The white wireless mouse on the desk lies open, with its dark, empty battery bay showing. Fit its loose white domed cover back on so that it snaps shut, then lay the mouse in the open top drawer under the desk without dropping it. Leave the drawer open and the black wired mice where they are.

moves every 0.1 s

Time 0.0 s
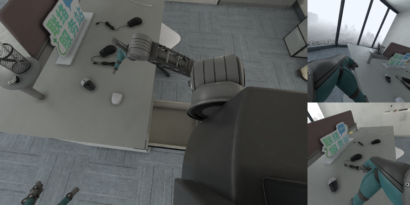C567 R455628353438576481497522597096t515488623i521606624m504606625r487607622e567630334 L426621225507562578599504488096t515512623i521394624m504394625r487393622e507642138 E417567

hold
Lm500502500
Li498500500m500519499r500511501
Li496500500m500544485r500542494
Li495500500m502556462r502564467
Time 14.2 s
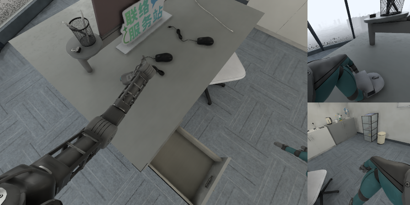C567 R628628257492576565597522486096t515488623i521606624m504606625r487607622e591630150 L461680363491593536597500524035t515488624i515421625m506455563r490457556e450631271 E516567

L500509501
L500508502
L500507502
L500506501
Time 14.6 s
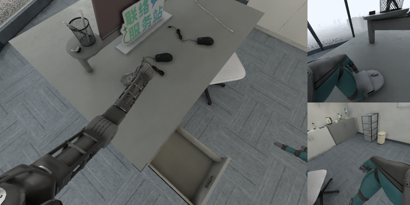C567 R628628257492576565597522486096t515488623i521606624m504606625r487607622e591630150 L461684363491593536597500524035t515488624i515421625m506455563r490457556e450630271 E516567

L500506501
L499506500
L499506499
L499508497
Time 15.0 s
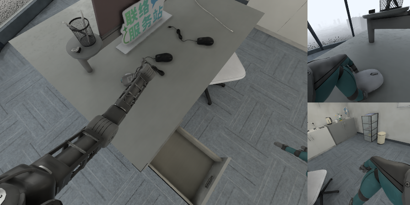C567 R628628257492576565597522486096t515488623i521606624m504606625r487607622e591630150 L461685364491593537597500524035t515488624i515421625m506455563r490457556e451630271 E516567

L499510496
L499510496
Lt499478497
hold
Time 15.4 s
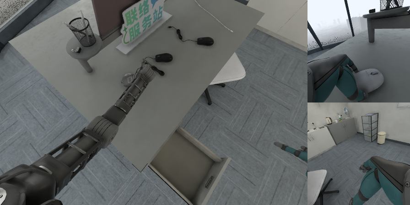C567 R628628257492576565597522486096t515488623i521606624m504606625r487607622e591630150 L461686363491592537597500524035t516488624i515421625m506455563r490457556e451630271 E516567

hold
L499503497
L499497498
L500489498
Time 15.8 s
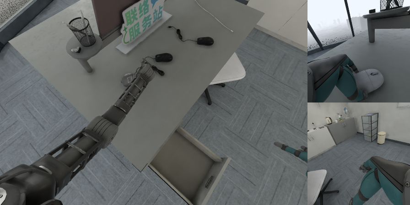C567 R628628257492576565597522486096t515488623i521606624m504606625r487607622e591630150 L461685363491593537597500524035t515488624i515421625m506455563r490457556e450630271 E516567

L501480498
L504476496
L505477493
L506481491t503478497
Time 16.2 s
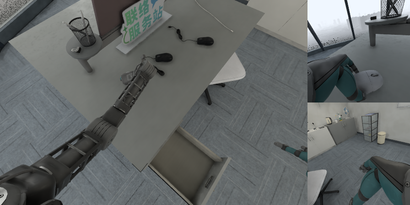C567 R628628257492576565597522486096t515488623i521606624m504606625r487607622e591630150 L463676361491593536597500524035t513488624i515421625m506455563r490457556e450631270 E516567

L506485492e497503498
L504491496
hold
hold
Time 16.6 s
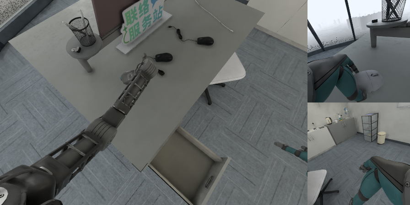C567 R628628257492576565597522486096t515488623i521606624m504606625r487607622e591630150 L464673359491593536597500524035t513488624i515421625m506455563r490457556e449632269 E516567

hold
hold
B500499500
B497492500
B491479500
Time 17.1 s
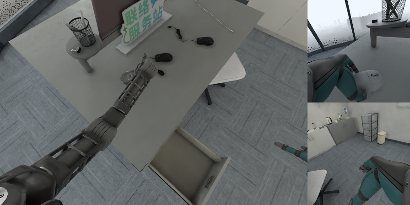C567 R627628257492576565596522486096t515488623i521606624m504606625r487607622e591630150 L464672360491593536597500524035t513488624i515421625m506455563r490457556e449632269 E516567

Lt503478497 B484464500
B479453499
B476446499
L501500499 B476445499
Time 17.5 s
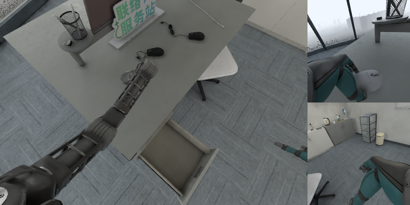C567 R628628257492576565597522486096t515488623i521606624m504606625r487607622e589630152 L464673359491593536597500524035t514488624i515421625m506455563r490457556e447632271 E516567

B478449500
B482458500
B487471500
B494486499
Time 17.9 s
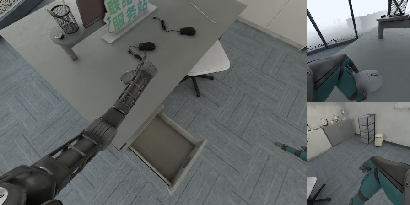C567 R628628256492576565597522486096t515488623i521606624m504606625r487607622e590630151 L464673359491593536597500524035t514488624i515421625m506455563r490457556e448632270 E516567

hold
hold
hold
hold
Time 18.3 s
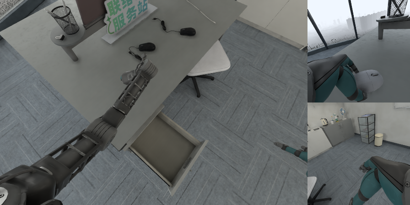C567 R628628257492576565597522486096t515488623i521606624m504606625r487607622e591630150 L464673359491593536597500524035t514488624i515421625m506455563r490457556e449632269 E516567

hold
hold
hold
hold
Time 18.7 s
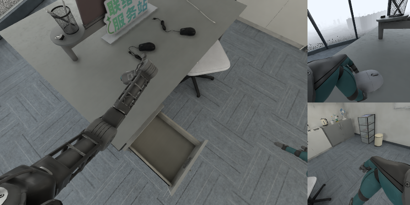C567 R628628257492576565597522486096t515488623i521606624m504606625r487607622e591630150 L464673359491593536597500524035t514488624i515421625m506455563r490457556e449632269 E516567

hold
hold
Lt503478497
L503499495500502500500
L508498486500506500500
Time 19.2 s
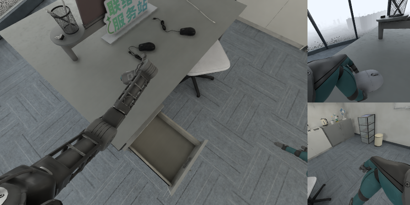C567 R628628257492576565597522486096t515488623i521606624m504606625r487607622e591630150 L464672359491593536597500523035t515488624i515421625m506455563r490457556e449632268 E516567

L515496474500511500500
L522495465500515500500
L528493457500519500500
L532492451500522500500
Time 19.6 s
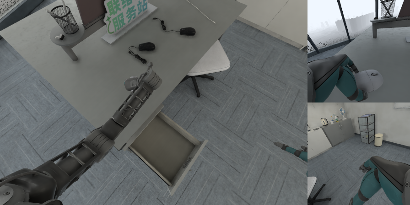C567 R628628257492576565597522486096t515488623i521606624m504606625r487607622e591630150 L473670346499593538600500503035t515488625i515421625m506455563r490457556e445640257 E516567

L534492446500524500500e481517466
L535494446500524500500e481513470
L535495447500524500500
L535496447500525500500
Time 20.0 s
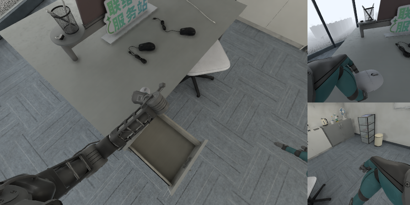C567 R628628257492576565597522486096t515488623i521606624m504606625r487607622e591630150 L487668324511593536595500470035t515488625i515421625m506455563r490457556e438646244 E516567

L534498445500525500500
L534501444500525500500e485505479
L535504445500524500500e486504483
L536509447500524500500e488502485
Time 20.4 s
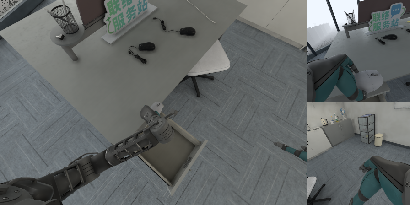C567 R628628257492576565597522486096t515488623i521606624m504606625r487607622e591630150 L502667302523592531579501439035t515488625i515421625m506455563r490457556e431648235 E516567

L534518451499524500500e489502485
L529529455499522500500e488501486
L523542463500518500500e488501488
L517554474500513499500e489500492
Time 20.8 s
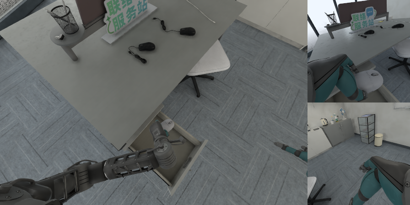C567 R628628257492576565597522486096t515488623i521606624m504606625r487607622e591630150 L513676284529593523560501420035t515488625i515421625m506455563r490457556e427649229 E516567

L510563486500510499500e491500496
L503566496500509499500e492499500
L498567501500508500500e494499503
L496567502499508500500e498499505
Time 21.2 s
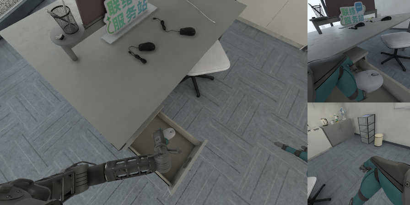C567 R628628257492576565597522486096t515488623i521606624m504606625r487607622e591630150 L517704279533593518546501411035t515488625i515421625m506455563r490457556e424649229 E516567

L497566502499508500500e503500506
L498563502500507499500e509500506
L499557502500507499500e514500506
L499549501500506500500t501479497e516500505
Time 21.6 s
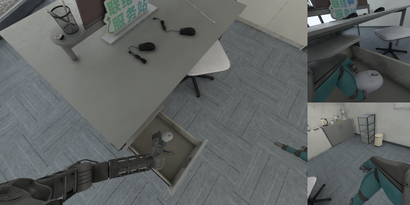C567 R628628257492576565597522486096t515488623i521606624m504606625r487607622e591630150 L516730279535593514536501407035t515488625i515421625m506455563r490457556e427649231 E516567

L500539501500505500500e516500505
L500530500500503500500
L500521500500502499500
L500515500
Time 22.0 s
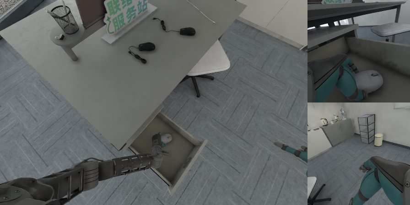C567 R628628257492576565597522486096t515488623i521606624m504606625r487607622e591630150 L517744279536593512531501405035t515488625i515421625m506455563r490457556e434649232 E516567

L500510500
L500507501
L500505501
L500503500
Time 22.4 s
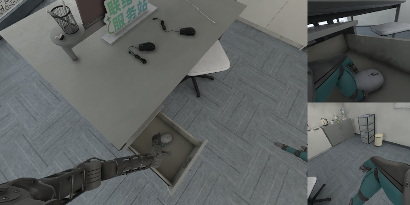C567 R628628257492576565597522486096t515488623i521606624m504606625r487607622e591630150 L517747279536592512531501405035t515488625i515421625m506455563r490457556e436649232 E516567

L500502499
hold
hold
Lt500488499i502512499
L500500500t500499500i500501500
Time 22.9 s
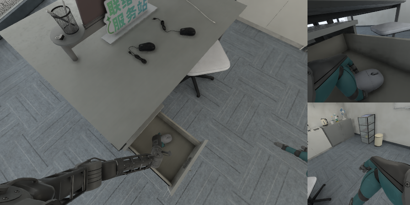C567 R628628257492576565597522486096t515488623i521606624m504606625r487607622e591630150 L517747279536592512531500405035t515488625i515421625m506455563r490457556e436649232 E516567

L500499500t500502500i500498500
L500497500t500504500i500496500
L500492500t500509500i500491500m500501502r500501502
L501486501t500514500i500485500m500501506r500501505
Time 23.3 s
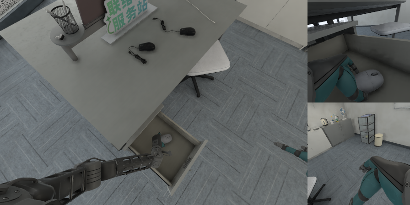C567 R628628257492576565597522486096t515488623i521606624m504606625r487607622e591630150 L517746279536592512531501405042t515492625i515416625m506455563r490457556e435649232 E516567

L501476500t500510500i500488500m500502507r500501505
L500467500m500501507r500501505
L500458500m500500505r500501505e476499502
L500454502m500499504r500501505
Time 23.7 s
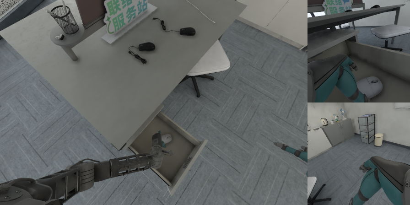C567 R628628257492576565597522486096t515488623i521606624m504606625r487607622e591630150 L517736279536592512531500405057t515503625i515404625m506457571r490459562e427649232 E516567

L500451502
L500451500
L500453499e486498503
L501457500
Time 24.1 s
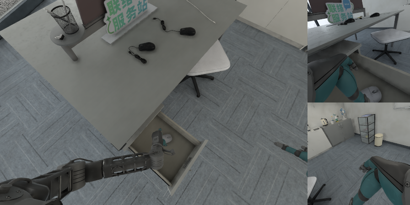C567 R628628257492576565597522486096t515488623i521606624m504606625r487607622e591630150 L517713279536592512531500405057t515502625i515404625m506456574r490459566e420648232 E516567

L501466501
L501475500
L501487499
hold
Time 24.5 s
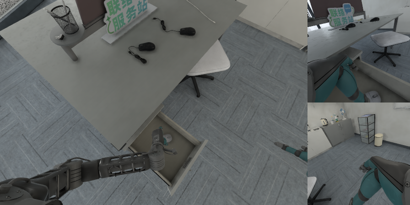C567 R628628257492576565597522486096t515488623i521606624m504606625r487607622e591630150 L517702279536592512531500405057t515502625i515404625m506456574r490459566e418647232 E516567

hold
hold
hold
hold
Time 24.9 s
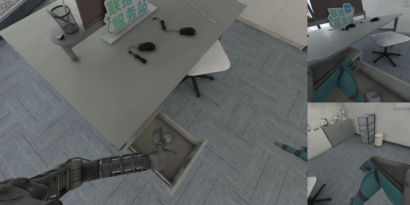C567 R628628257492576565597522486096t515488623i521606624m504606625r487607622e591630150 L517702279536592512531501405057t515502625i515404625m506456574r490459566e418647232 E516567

hold
hold
hold
hold
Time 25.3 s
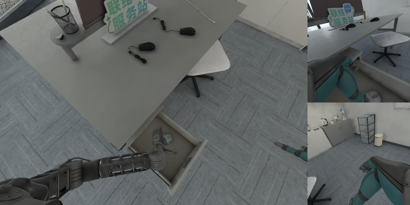C567 R628628257492576565597522486096t515488623i521606624m504606625r487607622e591630150 L517702279536592512531501405057t515502625i515404625m506456574r490459566e418647232 E516567

done
